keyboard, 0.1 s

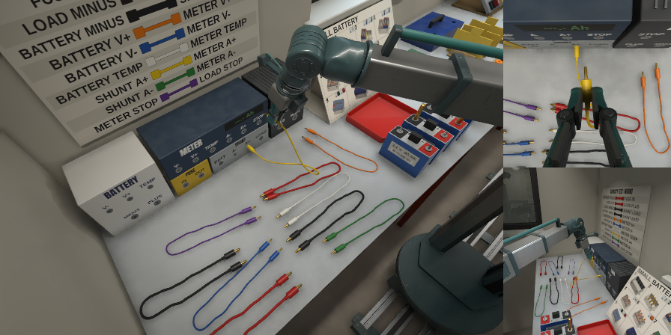R 31 487 534, -24 93 28, 77 0 64, 11. Base. Camera 700, -5 80 60, 100 6 0

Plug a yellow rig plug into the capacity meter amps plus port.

> a11 f14 w3 x11
